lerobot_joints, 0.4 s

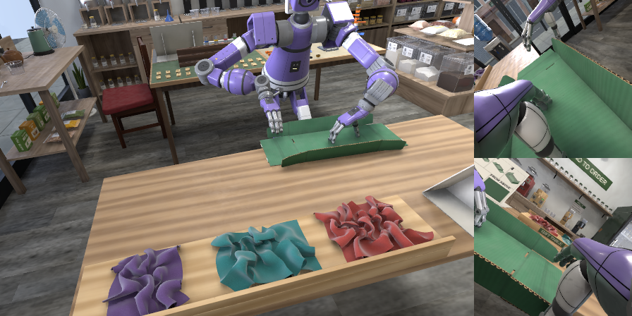R joints 51 69 -50 136 -4 -62 79, 481 -225 55, 42 0 -91, 91 -1 42, 96, tips 15 -12 123, 21 105 124, 4 106 125, -12 106 122. L joints 86 26 -57 74 87 -73 -56, 556 46 16, 1 -1 -100, 1 100 -1, 96, tips 15 12 123, 21 -106 124, 5 -100 125, -13 -107 122. Torso joints 381. Base. Camera 1518 -515 658, -82 9 -57, 16 98 -7
{"right_j1.pos": 50.6, "right_j2.pos": 68.5, "right_j3.pos": -50.2, "right_j4.pos": 135.5, "right_j5.pos": -3.7, "right_j6.pos": -61.9, "right_j7.pos": 78.6, "right_grip.pos": 100, "right_thumb_x.pos": 14.8, "right_thumb_y.pos": -11.6, "right_thumb_z.pos": 122.7, "right_index_x.pos": 21.0, "right_index_y.pos": 105.2, "right_index_z.pos": 124.2, "right_middle_x.pos": 3.8, "right_middle_y.pos": 106.0, "right_middle_z.pos": 125.5, "right_ring_x.pos": -12.5, "right_ring_y.pos": 106.3, "right_ring_z.pos": 122.0, "left_j1.pos": 86.3, "left_j2.pos": 25.8, "left_j3.pos": -56.5, "left_j4.pos": 73.9, "left_j5.pos": 86.6, "left_j6.pos": -73.3, "left_j7.pos": -56.3, "left_grip.pos": 100, "left_thumb_x.pos": 15.0, "left_thumb_y.pos": 11.9, "left_thumb_z.pos": 123.1, "left_index_x.pos": 20.9, "left_index_y.pos": -106.3, "left_index_z.pos": 124.0, "left_middle_x.pos": 5.2, "left_middle_y.pos": -99.9, "left_middle_z.pos": 125.0, "left_ring_x.pos": -12.6, "left_ring_y.pos": -106.9, "left_ring_z.pos": 121.6, "t1.pos": 380.9, "forward.pos": 0.0, "left.pos": 0.0, "turn_left.pos": 0.0}

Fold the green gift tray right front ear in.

{"right_j1.pos": 55.3, "right_j2.pos": 65.5, "right_j3.pos": -49.5, "right_j4.pos": 130.1, "right_j5.pos": 2.2, "right_j6.pos": -60.1, "right_j7.pos": 73.6, "right_grip.pos": 100, "right_thumb_x.pos": 14.9, "right_thumb_y.pos": -11.9, "right_thumb_z.pos": 122.5, "right_index_x.pos": 20.9, "right_index_y.pos": 105.1, "right_index_z.pos": 124.3, "right_middle_x.pos": 3.9, "right_middle_y.pos": 105.9, "right_middle_z.pos": 125.3, "right_ring_x.pos": -12.4, "right_ring_y.pos": 106.5, "right_ring_z.pos": 122.0, "left_j1.pos": 86.5, "left_j2.pos": 24.9, "left_j3.pos": -57.6, "left_j4.pos": 72.7, "left_j5.pos": 85.5, "left_j6.pos": -73.5, "left_j7.pos": -55.9, "left_grip.pos": 100, "left_thumb_x.pos": 14.8, "left_thumb_y.pos": 11.9, "left_thumb_z.pos": 123.1, "left_index_x.pos": 20.8, "left_index_y.pos": -106.3, "left_index_z.pos": 124.3, "left_middle_x.pos": 2.2, "left_middle_y.pos": -114.9, "left_middle_z.pos": 124.0, "left_ring_x.pos": -12.5, "left_ring_y.pos": -106.9, "left_ring_z.pos": 121.5, "t1.pos": 380.6, "forward.pos": 0.1, "left.pos": -0.1, "turn_left.pos": 0.0}
